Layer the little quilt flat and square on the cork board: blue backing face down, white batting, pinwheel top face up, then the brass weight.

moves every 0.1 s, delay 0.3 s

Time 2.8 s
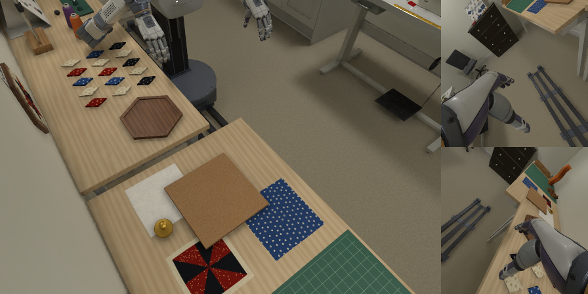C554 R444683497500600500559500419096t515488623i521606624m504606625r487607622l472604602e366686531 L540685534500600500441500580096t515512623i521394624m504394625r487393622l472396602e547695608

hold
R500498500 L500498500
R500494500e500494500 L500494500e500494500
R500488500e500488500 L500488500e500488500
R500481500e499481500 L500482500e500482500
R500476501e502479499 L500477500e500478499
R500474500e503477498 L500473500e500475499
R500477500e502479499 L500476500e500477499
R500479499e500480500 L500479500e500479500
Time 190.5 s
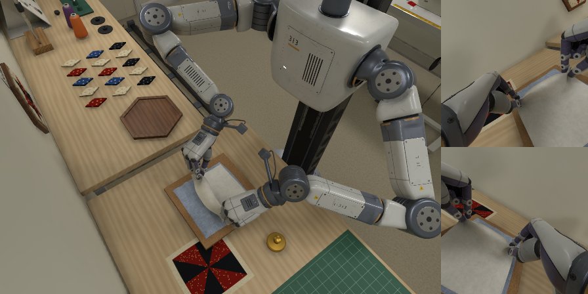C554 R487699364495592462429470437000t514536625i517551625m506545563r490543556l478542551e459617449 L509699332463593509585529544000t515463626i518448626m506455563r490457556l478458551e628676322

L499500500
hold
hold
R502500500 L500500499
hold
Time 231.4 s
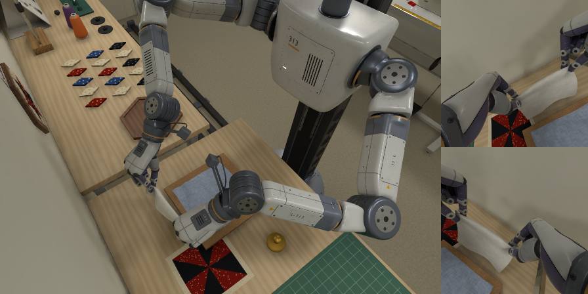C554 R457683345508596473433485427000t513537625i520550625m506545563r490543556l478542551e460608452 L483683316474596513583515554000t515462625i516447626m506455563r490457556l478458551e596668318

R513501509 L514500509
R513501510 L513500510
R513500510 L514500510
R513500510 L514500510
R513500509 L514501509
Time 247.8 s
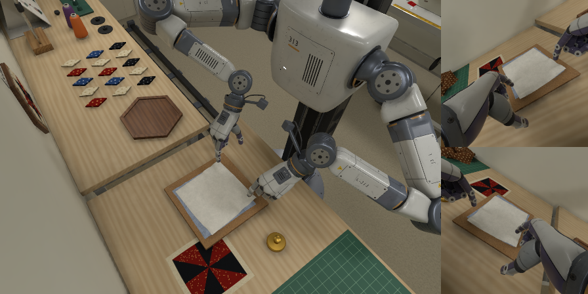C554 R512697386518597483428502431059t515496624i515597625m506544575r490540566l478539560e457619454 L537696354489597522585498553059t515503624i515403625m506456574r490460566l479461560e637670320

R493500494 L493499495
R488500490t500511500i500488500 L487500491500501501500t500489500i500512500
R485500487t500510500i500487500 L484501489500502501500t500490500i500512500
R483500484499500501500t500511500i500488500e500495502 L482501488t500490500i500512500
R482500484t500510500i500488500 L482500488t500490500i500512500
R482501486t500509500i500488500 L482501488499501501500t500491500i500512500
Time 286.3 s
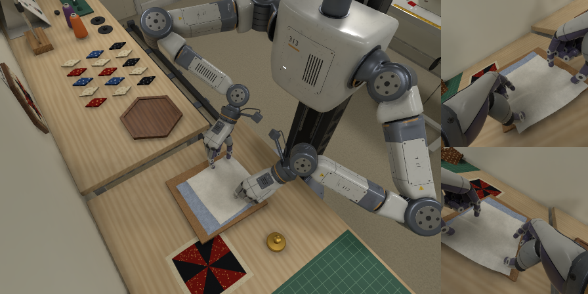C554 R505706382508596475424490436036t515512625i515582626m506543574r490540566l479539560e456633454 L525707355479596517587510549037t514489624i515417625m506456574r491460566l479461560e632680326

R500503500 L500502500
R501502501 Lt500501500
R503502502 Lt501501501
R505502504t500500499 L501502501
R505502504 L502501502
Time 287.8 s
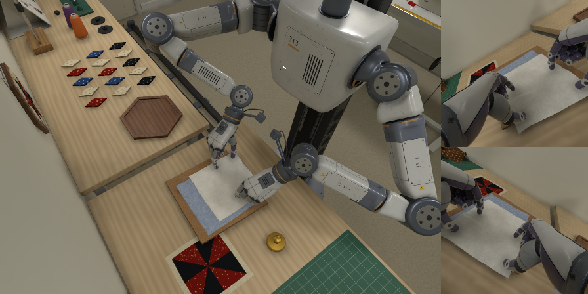C554 R509707384509596475424490435039t515509625i515583626m506543574r490540566l479539560e457634452 L527707356480596517587510549038t515490624i515417625m506456574r491460566l479461560e634680326

Rt500501500
R499500499
hold
R504500502499500501500 L504500502499500502500
R512500505496500504500e508498478 L511501505498500505500
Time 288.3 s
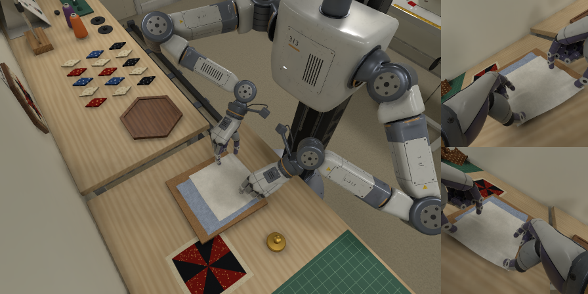C554 R511705386508596475424490436038t515510625i515583626m506543574r490540566l479539560e457634452 L529705357478596516586512549038t515490624i515417625m506456574r491460566l479461560e635679326

R520503506495499505500e520477450 L516503507497500506500
R518507506494499506500e538447423 L514507507497500506500
R506510505496500506500e543445429 L509510505498500505500
R498512503e533466454 L505513503
R496511502e517489479 L502512502
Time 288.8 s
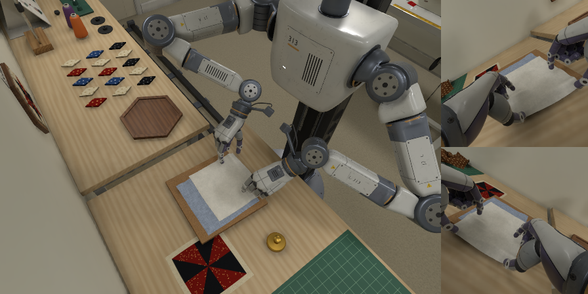C554 R515705387504595470425483436038t515510625i515583626m506543574r490540566l479539560e463626436 L533705359472595513586518549038t515490624i515417625m506456574r491460566l479461560e643678328

R497509501 L499509501
R498505500e506497494 L498505499
R498502498 L498502498e497500497
R498500498 L497500497
R496501497e502497499 L495500496
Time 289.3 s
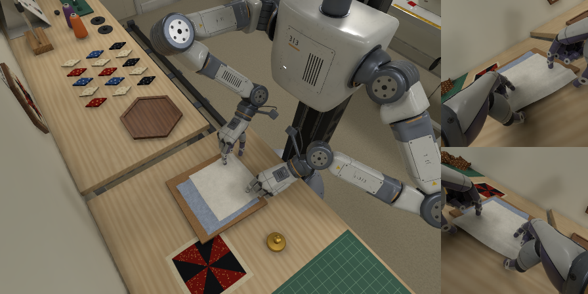C554 R515710388500594467426478437038t515510625i515583626m506543574r490540566l479539560e473617423 L535710360469594511585522548038t515490624i515417625m506456574r491460566l479461560e646679331

hold
L498500499
hold
hold
R498500499t500501500 L498500499
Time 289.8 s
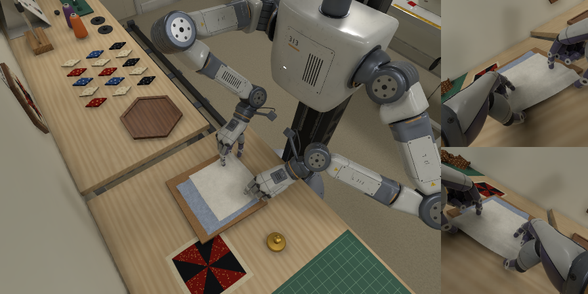C554 R514711387500595468426479436038t515510625i515583626m506543574r490540566l479539560e474615422 L533711359469594512585522548038t515490624i515417625m506456574r491460566l479461560e644679330

R497500498 L496500498
R497499497 L496499497
R498498498e497500504 L497497497
R498496498500500499500e493500509 L497496498500500499500
R498496499501500498500e490500513 L497496498501500498500
R497495498502500498500e490499514 L496496498501500497500
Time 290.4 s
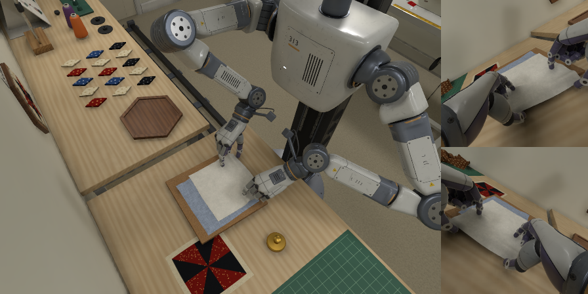C554 R513710387500595468426478436038t515511625i515583626m506543574r490540566l479539560e473614423 L532710358469594512585522548038t515490624i515417625m506456574r491460566l479461560e643679329

R497495498502500498500e490499514 L497496497501500497500
R496495497502500497500e490498516 L497495497502500497500
R496497497502500497500e491498515 L497496497502500497500
R497498497502500498500 L497497499
hold
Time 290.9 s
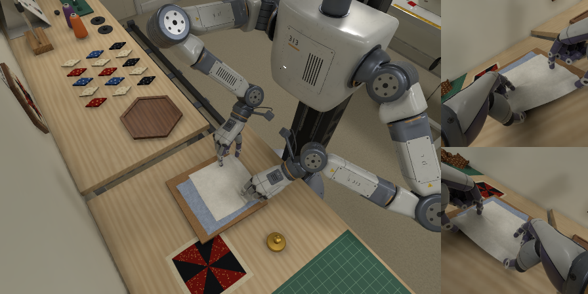C554 R512708386503595470425482436038t515511625i515583626m506543574r490540566l479539560e468614430 L531708357473595513586518549038t515490624i515417625m506456574r491460566l479461560e640678328

R500499500
hold
hold
R500496500501500499500
R500492499501500498500
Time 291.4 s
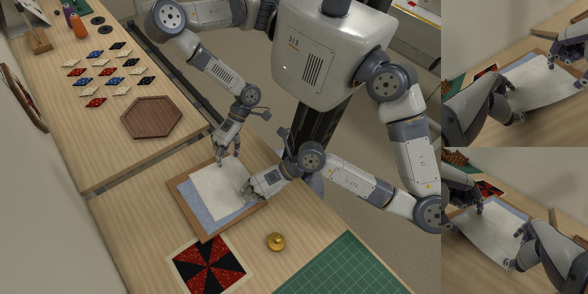C554 R511707385505596472425485436037t515511625i515583626m506543574r490540566l479539560e467613432 L530707357475596514586515549038t515490624i515417625m506456574r491460566l479461560e638679327

R497490498502500497500e494491514
R493491498503500496500e491494521
R487492496503501496500e487498527
R482494494503501497500e486502530
R479496493503501497500e486506532
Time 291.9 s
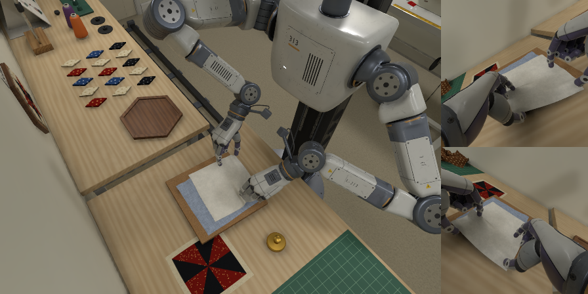C554 R511705385508596474424489436037t515511625i515583626m506543574r490540566l479539560e465610437 L530707357475596514586515549038t515490624i515417625m506456574r491460566l479461560e638678327

R477497493503501497500e487507532
R476497493502502496500e488508530
R476498494502502496500e489510528
R476500494503501496500e492510525
R477502494504501496500 L500501500
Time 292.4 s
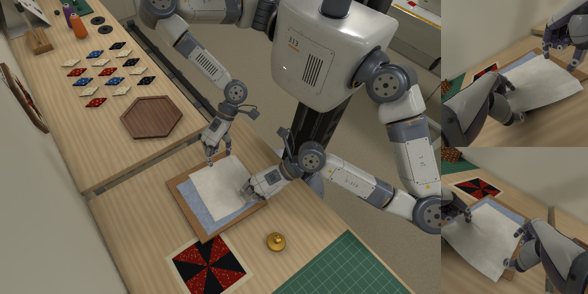C554 R502702382513597479423496436037t515511625i515583626m506543574r490540566l479539560e459612452 L530707357475596514586515549038t515490624i515417625m506456574r491460566l479461560e638679327

R478504493504501496500
R480504492503502496500e497504509
R486508494e496512507
R491509497e496515506
R497509499
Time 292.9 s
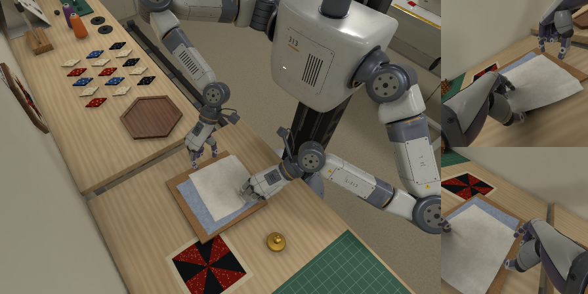C554 R491703379519597484422506438037t515511625i515583626m506543574r490540566l479539560e456614460 L530707357475596514586515549038t515490624i515417625m506456574r491460566l479461560e638679327

R499507499500500500500
R501505500
hold
hold
hold
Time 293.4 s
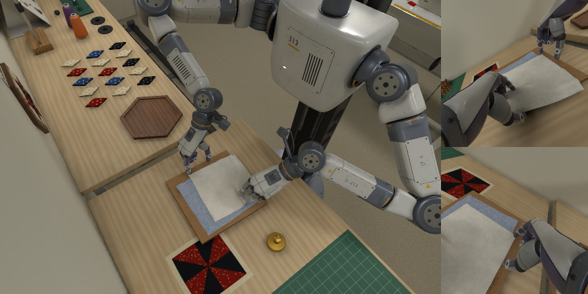C554 R488707378521597485421508439037t515511625i515583626m506543574r490540566l479539560e455619461 L530707357475596514586515549038t515490624i515417625m506456574r491460566l479461560e638679327

R499502501
R499504501
R499505501
R499504501
hold
R500502500
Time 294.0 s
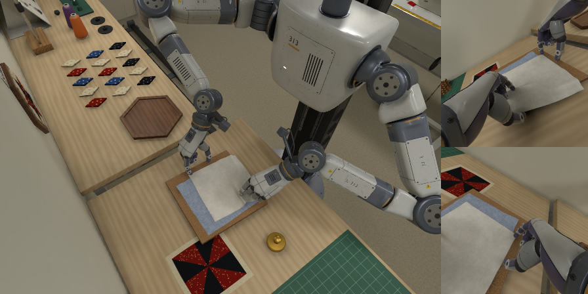C554 R487708378521597485421508439037t515511625i515583626m506543574r490540566l479539560e455620461 L530707357475596514586515549038t515490624i515417625m506456574r491460566l479461560e638679327

R499501498 L500501499501500499500
R497501496 L499501499501500498500
R495500495 L498501498501500497500
R494500494 L498501499501500497500
R494500495 L499501498502500497500
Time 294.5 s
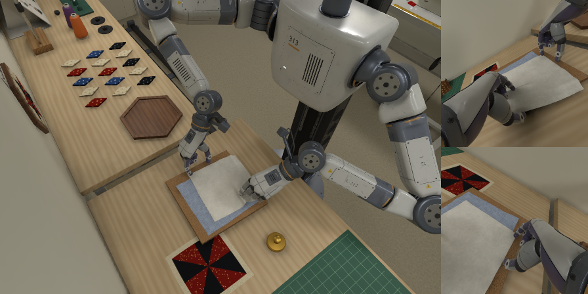C554 R487709378521597485421508439037t515511625i515583626m506543574r490540566l479539560e455621461 L530708357476596515586514549038t515490624i515417625m506456574r491460566l479461560e638679326

R495500495i499501500 L499501499502500497500
R495500495 L498500498
R494501495 L497500498501500499500
R494501495 L497500497501500499500
R494501496 L497500497
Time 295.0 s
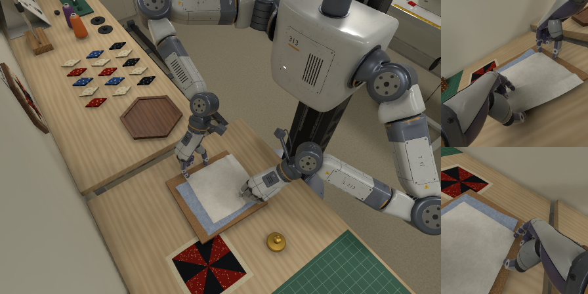C554 R485709375521597485421508439037t515511625i515583626m506543574r490540566l479539560e455620460 L529708356480596517587509549038t515490624i515417625m506456574r491460566l479461560e635678325

L498500498500500499500
Ri500501499
hold
hold
Ri501501500
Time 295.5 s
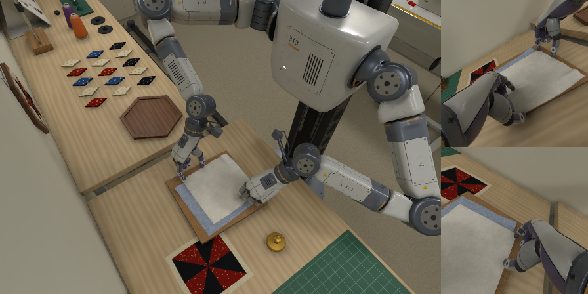C554 R482709374521597485421508439037t515511625i515582626m506543574r490540566l479539560e455620460 L528708355482597518587507549038t515490624i515417625m506456574r491460566l479461560e634678325

L499500499
L498499498500500501500
Ri500500501 L497499498
R500500499 L497501498
L498503498
L499504499
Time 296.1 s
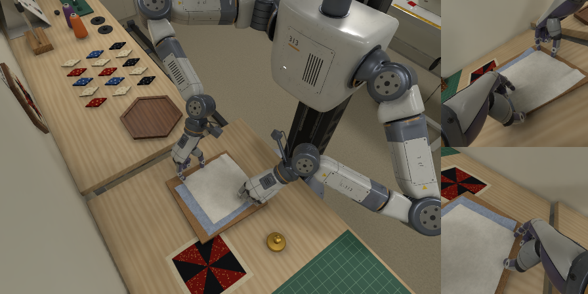C554 R482709374521597485421508439038t515511625i515583625m506543574r490540566l479539560e455620460 L528708355481597518587508549038t515490624i515417625m506456574r491460566l479461560e634678325

R499500499 L499503499
R498500498 L499501498
R498500497 L499501497
R498501496i499500500 L498501496
R498501496 L498501496
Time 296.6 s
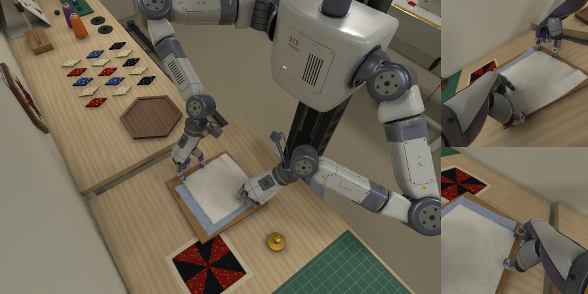C554 R482709373521597485421508439037t515511625i515583626m506543574r490540566l479539560e456620459 L527709354481596518587508549038t515490624i515417625m506456574r491460566l479461560e634679325

R498501496 L498501496
R498501496 L498501496t499499501
R499501496 L498501496
R499501497 L498501496
Lt498498500
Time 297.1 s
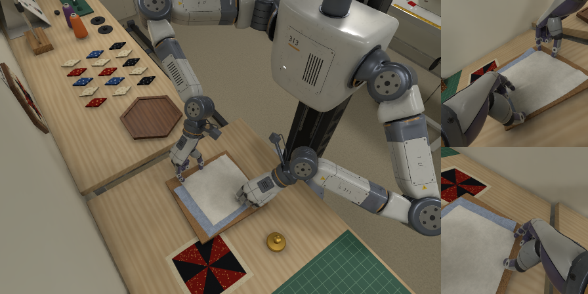C554 R481709372521597485421508439037t515511625i514582626m506543574r490540566l479539560e456620458 L526709352481597518587508549038t516490624i515417625m506456574r491460566l479461560e633678325

Ri501502500
hold
hold
Ri500501499 Lt498498499
R500499500
R500495500
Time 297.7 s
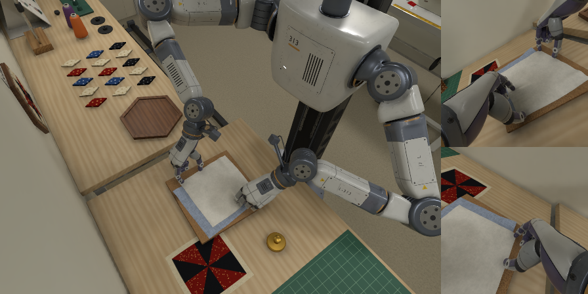C554 R481709371521597485421507439038t515511625i515583625m506543574r490540566l479539560e456620458 L526709351481597518587507549037t515489625i515417625m506456574r491460566l479461560e633678324

R501490500 L501501501
R503487502i500499501 L503501503499501501500t498500500
R510488505499498501500 L505501504
R521493509498496503500 L505501505499500502500t499501500
R529497512496495505500 L505501504t499502500
R532499513495497505500e500506495 L503500503t500503500
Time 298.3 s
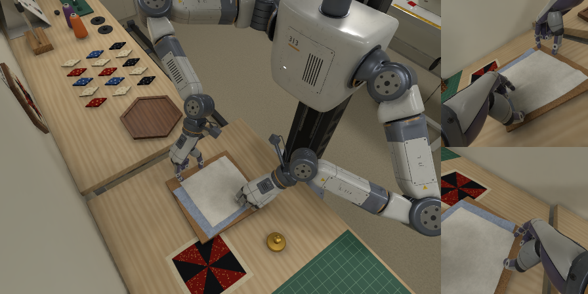C554 R482705372521597485421507439038t515511625i515583625m506543574r490540566l479539560e456618459 L526709352481597518587509549035t514487624i515417625m506456574r491460566l479461560e634678325

R532500513495499505500 L501499501
R530503511496500506500 L500495501t500504501
R527506509496500505500 L496494499
R519507505496500504500 L491494496t501500500
R511507504 L489499495
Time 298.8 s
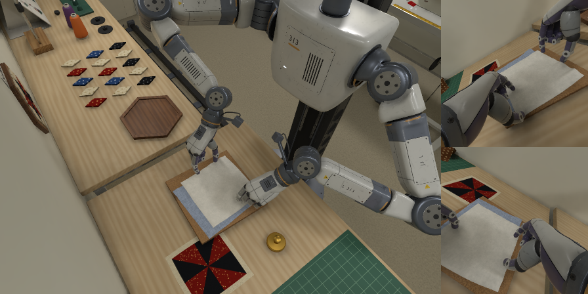C554 R497704378513597479424496435037t515511625i515583626m506543574r490540566l479539560e456621456 L528708353479596517587510549038t514490624i515417625m506456574r491460566l479461560e635678325

R505508502499500501500 L491503497
R502508501 L496506499
R501508500 L499506499
R500505500 L500505499
R500502500 L500503500
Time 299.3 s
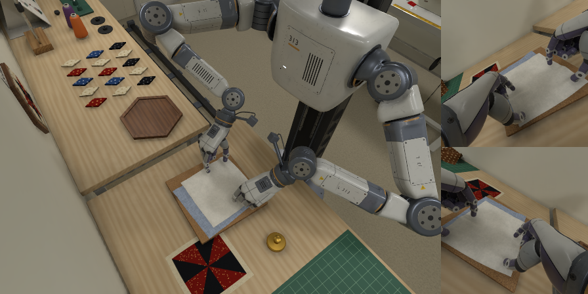C554 R502707379509596475424490436037t515511625i515583626m506543574r490540566l479539560e457627452 L524708352479596517587510549038t515490624i515417625m506456574r491460566l479461560e632679325

R501501501
R504501503t500499500 L502501502
R506501505 L503501503
R508501506 L504501503
R509502506t499498500 L505501504
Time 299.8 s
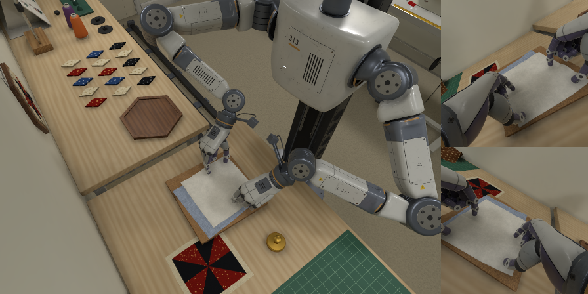C554 R503709380509596475424490436036t515512624i515583626m506543574r490540566l479539560e457628451 L524709352479596517587510549037t515489624i515417625m506456574r491460566l479461560e632679325

R509502506 L505501504t500501501
R508502506 L505501503
R507502506t499497500 L505501503
R505502505 L504502502
Rt499496500 Lt499503500
